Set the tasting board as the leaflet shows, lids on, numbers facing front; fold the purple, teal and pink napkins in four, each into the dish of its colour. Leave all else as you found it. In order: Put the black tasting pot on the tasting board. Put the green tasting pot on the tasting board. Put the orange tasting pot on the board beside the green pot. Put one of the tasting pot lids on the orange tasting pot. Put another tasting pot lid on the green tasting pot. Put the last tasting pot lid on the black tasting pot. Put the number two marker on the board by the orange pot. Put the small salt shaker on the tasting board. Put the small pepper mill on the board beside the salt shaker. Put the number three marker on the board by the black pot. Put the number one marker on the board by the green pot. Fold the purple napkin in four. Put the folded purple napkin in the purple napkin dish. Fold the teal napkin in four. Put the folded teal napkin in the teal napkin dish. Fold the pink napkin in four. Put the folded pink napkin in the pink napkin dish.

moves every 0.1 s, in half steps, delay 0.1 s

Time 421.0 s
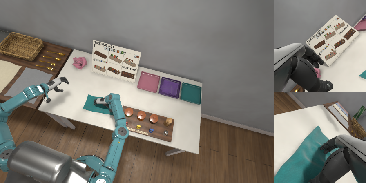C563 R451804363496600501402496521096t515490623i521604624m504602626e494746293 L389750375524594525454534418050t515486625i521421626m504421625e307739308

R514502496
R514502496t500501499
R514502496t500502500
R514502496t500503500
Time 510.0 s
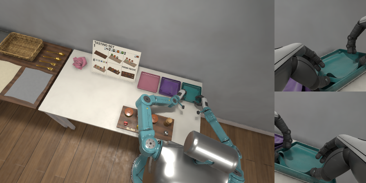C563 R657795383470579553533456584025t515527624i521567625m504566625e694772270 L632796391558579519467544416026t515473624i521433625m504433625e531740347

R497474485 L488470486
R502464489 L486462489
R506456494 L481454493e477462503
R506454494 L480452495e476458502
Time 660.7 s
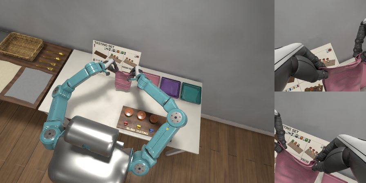C563 R512727398459586529522478595000t516538626i522552626m504550626e570681303 L485727405550586507478521405000t516460625i523450626m505452626e399733353

B527444501
B525448501
B523452501
B520457500
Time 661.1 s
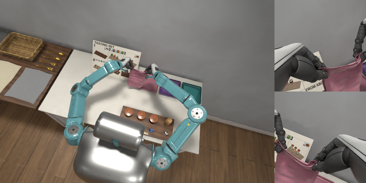C563 R539727404458586529522479595000t516538626i522552626m504550626e597681309 L511727411550586507478521405000t516460625i523450626m505452626e426733359

B518462500
B516468500
B513474501
B509480501
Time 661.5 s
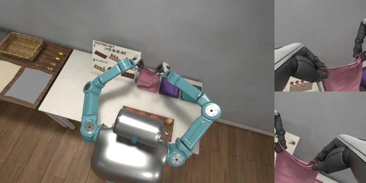C563 R558727409458586529522479595000t516538626i522552626m504550626e615681313 L530727415550586507478521405000t516460625i523450626m505452626e444733363

B506487500
B503494500
hold
hold
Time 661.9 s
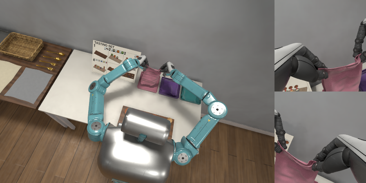C563 R564727410458586529522479595000t516538626i522552626m504550626e622681315 L536727417550586507478521405000t516460625i523450626m505452626e451733365

hold
hold
hold
hold
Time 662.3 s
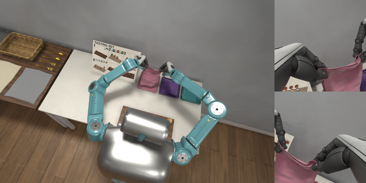C563 R564727410458586529522478595000t516538626i522552626m504550626e622681315 L536727417550586507478521405000t516460625i523450626m505452626e451733365

hold
hold
hold
hold
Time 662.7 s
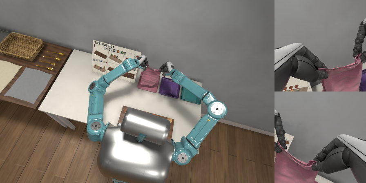C563 R564727410458586529522478595000t516538626i522552626m504550626e622681315 L536727417550586507478521405000t516460625i523450626m505452626e451733365

hold
hold
hold
hold
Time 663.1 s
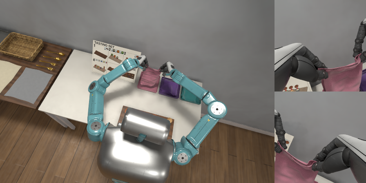C563 R564727410458586529522478595000t516538626i522552626m504550626e622681315 L536727417550586507478521405000t516460625i523450626m505452626e451733365

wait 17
R501504498 L501504498
R502508497 L502508497501500503500
R504516493 L506516494501500505500
R506522490 L508520491501500505500
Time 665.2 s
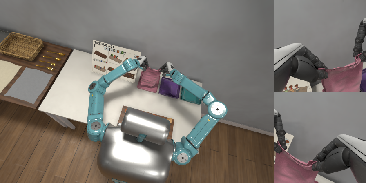C563 R564728410458586529522478595000t516538626i522552626m504550626e622681315 L536728416549587508478521405000t516460625i523450626m505452626e451733364

R506524490 L509524489501500505500
R506524490 L509524489501500505500
R504526493498502499500 L507526492500500507500
R504526498 L505526499500498507500
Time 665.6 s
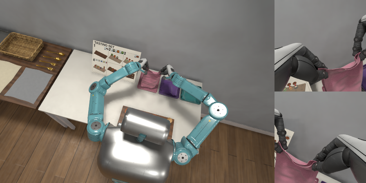C563 R565733407459586529522478595000t516538626i522552626m504550626e625683314 L538733414545589509477521405000t516460625i523450626m505452626e452735364

R503526502 L505526503501498505500
R505526508e500512507 L505526508502498504500
R504528516502500501500e495514513 L503526515504498505500
R503530523504500500500 L504528521505500503500
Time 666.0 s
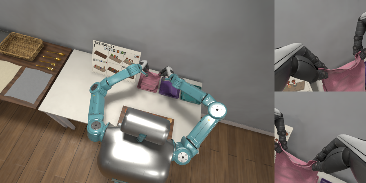C563 R566739408459586529523479595000t516538626i522552626m504550626e625686315 L539739415542590510478521405000t516460625i523450626m505452626e453737364

R505532526505500499500 L505532526505500503500
R506532529505500499500 L506532529505498503500
R506532529505500499500 L508532530508498502500
R505532531505500499500 L508534530508498502500
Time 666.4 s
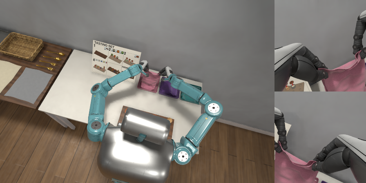C563 R567746414460586532522475594000t516538626i522552626m504550626e624692319 L540746421539591514478524406000t516460625i523450626m505452626e454739363

R505532531506500497500 L506534529506500501500
R505534531506500497500 L505532531506500501500
R508534530505502499500 L505532531508498502500
R508534530505502499500 L508532530508498502500
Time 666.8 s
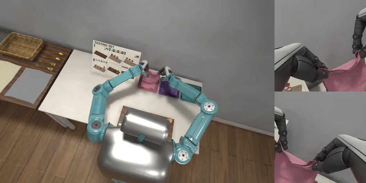C563 R568753421461585535522471593000t516538626i522552626m504550626e622699323 L541753428538591519478529407000t516460625i523450626m505452626e456741363

R506532529505500499500 L509534528506498501500
R505532531505500499500 L506534529506498501500
R507534532505500499500e484534516 L505532531508498502500
R505534531508500498500e482532515 L508532530508500502500
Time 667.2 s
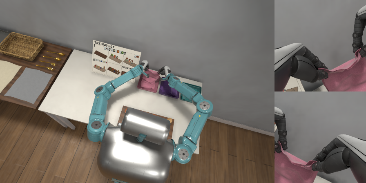C563 R570760428462584538522468592000t516538626i522552626m504550626e620706327 L542760434536590524479533408000t516460625i523450626m505452626e459744362

R506534529e486540512 L506532529506500501500
R506534529505500499500e483542513 L506534529506498501500
R508534530505500499500e480540514 L505534531508498502500
R506530529506502497500e478540513 L506530529508498502500
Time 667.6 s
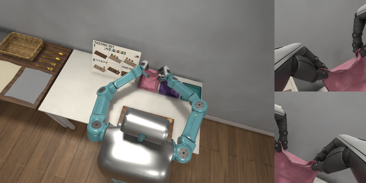C563 R571767434463583542521464591000t515538626i522552626m504550626e616714330 L544767441534590528479537409000t516460625i523450625m505452625e463745361

R505530526505502499500e478538510 L505530526506498501500
R505524524505500499500e479530508 L505524524504498500500
R504518516 L504518516504500500500
R501512510503500499500 L501510510
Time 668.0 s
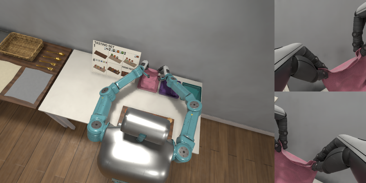C563 R572773439464582545521460589000t515538626i522552626m504550626e611721332 L545773446533589532479540411000t516460625i523450625m505452625e468746361

L501504503502500501500
L502502501
hold
L500500500
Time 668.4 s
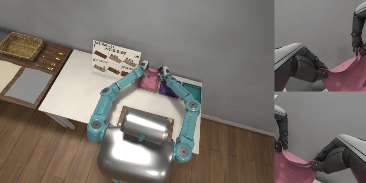C563 R572774440464581546521459589000t515538626i522552626m504550626e610723333 L545774447533589533479541411000t516460625i523450625m505452625e469746361

hold
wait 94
R499504497 L498502496
R497508494 L498508492
R495514485 L495514485
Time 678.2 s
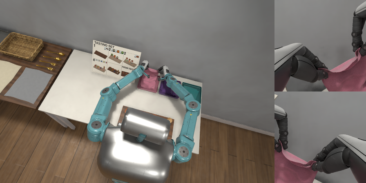C563 R572774440464581546521459589000t515538626i522552626m504550626e610723333 L545774447533589533479541411000t516460625i523450625m505452625e469746361

R493520477501500498500 L493520477499500497500
R490526471 L491526472500502496500
R489526468 L491528469e468526488
R489528468501500498500 L491528469501502498500
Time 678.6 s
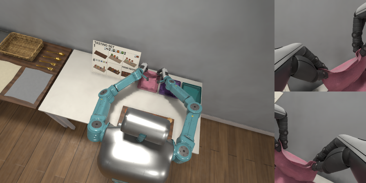C563 R571778436465582546521459589000t515538626i522552626m504550626e614727330 L543778442535588533479541411000t516460625i523450625m505452625e465751359

R491528469 L491530469499502497500
R491526472 L490528471500502496500
R493524473 L490524473
R492524474e510518487 L492524474499502497500
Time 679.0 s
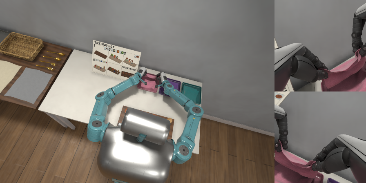C563 R569783429466582547521458588000t515538626i522552626m504550626e617733327 L541783436537587533479542412000t516460625i523450625m505452625e459756356

R492524474500502500500e509516489 L494524475498502496500
R492524474e509518489 L491524476499502495500
R491524476500500500500e507520488 L491524476
R493524477e507518488 L492524474498502496500
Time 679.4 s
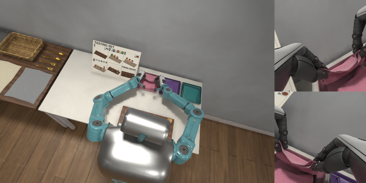C563 R567788424466582547521458588000t515538626i522552626m504550626e620737324 L540788430540586532479542412000t516460625i523450625m505452625e455761352

R494524475e507518488 L494522475499502495500
R494524475e507518488 L491524476499502495500
R493520477e504516489 L492522479
R494516483e503512490 L493516484499502497500
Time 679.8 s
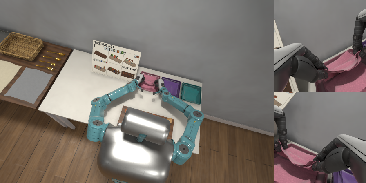C563 R566793419466582547521458588000t515538626i522552626m504550626e621741322 L538793425543585531479542412000t516460625i523450625m505452625e451765349

R497510489e501508494 L497510489
Re501504498 L499506495
hold
R500500500
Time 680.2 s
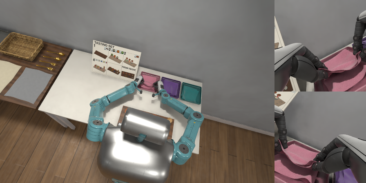C563 R565796416466582547521458588000t515538626i522552626m504550626e621743321 L537796423544584530479542412000t516460625i523450625m505452625e449767347

hold
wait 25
R499504497 L499504497
R500508493503500499500 L498508496501500498500
R499512490 L497512494
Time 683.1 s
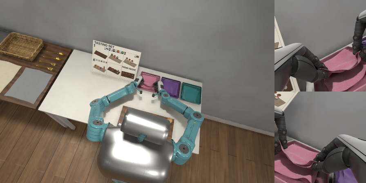C563 R565796416466582547521458588000t515538626i522552626m504550626e621743320 L537796422544585530479542412000t516460625i523450625m505452625e449767346

R500514488 L497512494501500498500
R501512491 L497512494501502498500
R500510493503500499500 L496510495
R499506495 L498506496501500498500
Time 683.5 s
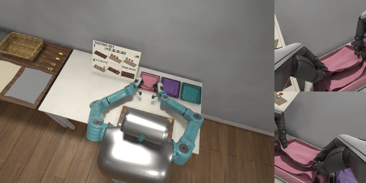C563 R565798414467581548521457588000t515538626i522552626m504550626e622746319 L537798421545584530479543412000t516461625i523450625m505452625e449769345

hold
R500500500
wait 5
R498500499
hold
hold
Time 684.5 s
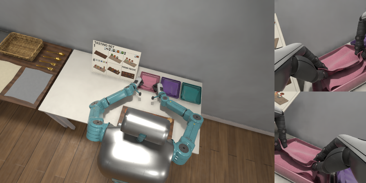C563 R564799413467581549521456587000t515538626i522552626m504550626e622747318 L536799421546583531479544413000t516461625i523450625m505452625e448769344

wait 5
R500496500t502527489i498484493m501492496 L500498500t502475490i497514494m500507496
R500494500t501513494i499495497m500501498 Lt501488495i498503498m499498499
Rt500496498i499509500m500510499 L500498500t500505498i499490500m500489500
Rt499489499i499514501m499515500 Lt499513499i498486500m500485500
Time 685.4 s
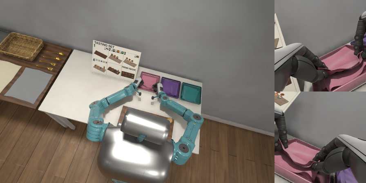C563 R564799413467581549521456587000t516538625i523552626m504552626e622747318 L536799421546583531479544413000t516460625i523449626m504450625e448769344

Rt500487499i498515499m500516500 Lt500515500i499483501m501486500
Rt500490500i499510499m500509500 Li499488500m500489500
Rt500496500i499504499 Lt500504500i499495499m500494500
Ri500501500 Li500500499
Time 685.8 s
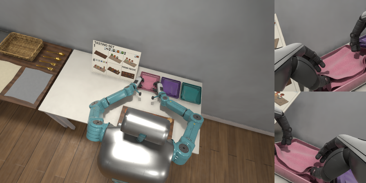C563 R564799413467581549521456587026t515527624i521567625m504567625e622746318 L536799421546583531479544413026t515474624i521432626m504434625e448769344

Li500501500
R499498497i500499500m500499500 L499498497
R500496493t500501500 L498496492
R498494487 L496494486
R497492485 L496492484
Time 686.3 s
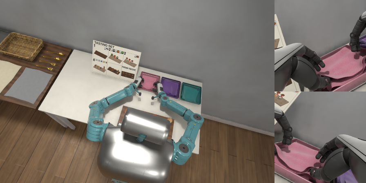C563 R564798412467581549521456587026t515526624i521567625m504567625e623746318 L536798420546583531479544413026t515474624i521433625m504433625e448770344

R496490484 L495490481
R494488483e511488497 L494488478
R495486481 L494486478
R496484479 L494484478
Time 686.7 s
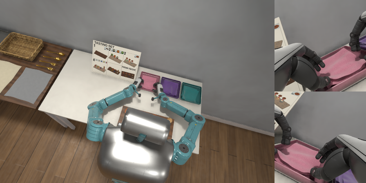C563 R563796409467581549521456587025t515527624i521567625m504567625e625745317 L535796416546583531479544413026t515474624i521433625m504433625e445770342

R497480482 L495478481e483492501
R498470487 L494470487
R502460492 L492460493
R506454494 L492454498
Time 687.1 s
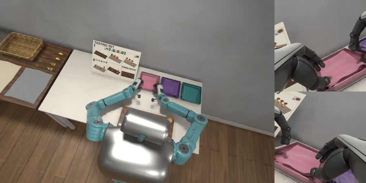C563 R563791405467581549521456587025t515527624i521567625m504567625e627743316 L534791412546583531479544413026t515474624i521433625m504433625e442769342

R508450498 L492450498
R508450498e516460500 L492448498
R505456499 L494456499
R503468499 L496468500
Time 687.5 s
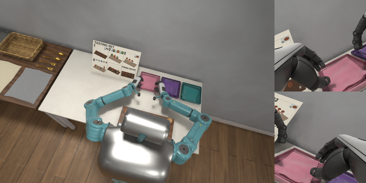C563 R564781404467581549521456587025t515527624i521567625m504567625e631736315 L532781411546583531479544413026t515474624i521433625m504433625e439766345

R503482499 L497482501
hold
hold
hold
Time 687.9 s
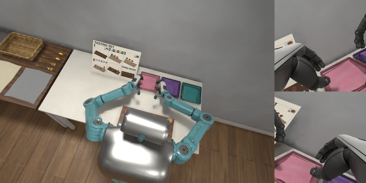C563 R565777404467581549521456587025t515527624i521567625m504567625e632733315 L532777411546583531479544413026t515474624i521433625m504433625e439764346

R504494498498500499500t500498500i500502500m500502500 L497494501499500502500t500501500i500498500m500499500
R509484496494502499500t500497500i500503500m500503500 L493484500498500503500t500503500i500496500m500497500
R521470492490502497500t500493500i500507500m500507500 L484470500494500506500t500507500i500493500m500493500
R529458487487504495500t500497500i500502500m500503500 L477458500489500510500t500503500i500498500m500497500e486460524
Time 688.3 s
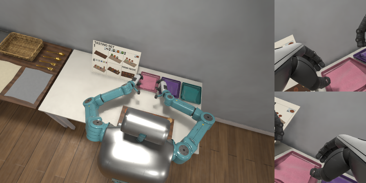C563 R566775403468582547521458588029t515525624i521569625m504569625e633731315 L531774411545584530479543412030t515475624i521431625m504431625e438763347

R539444481483506493500t500493500i500506500m500506500 L472444500487500513500t500507500i500494500m500494500e484448530
R545436478480506491500t500498500i500502500m500502500 L466436499486500515500t500502500i500498500m500498500e486444531
R548432477478506490500t500493500i500507500m500507500 L464432497486500515500t500508500i500492500m500493500e489444531
R547430479478506490500t500498500i500502500m500502500 L466432499486502515500t500502500i500498500m500498500e493442528
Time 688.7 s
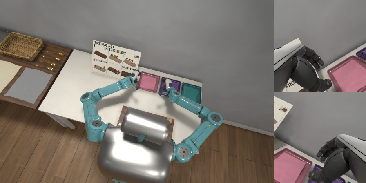C563 R575763399474589538523468592040t515519624i521574625m504574625e637719312 L524763411537590522475532409041t515481624i521425626m504425625e435753352

R547430479478506490500t500493500i500507500m500506500 L465432500485502517500t500507500i500494500m500494500
R547432479478506490500t500498500i500502500m500501500 L465432500485500517500t500502500i500499500m500498500
R542440481480506491500t500493500i500507500m500507500 L468440500487500513500t500507500i500493500m500493500
R534450483483504493500t500498500i500501500m500502500e501458487 L474450501491500511500t500502500i500498500m500498500
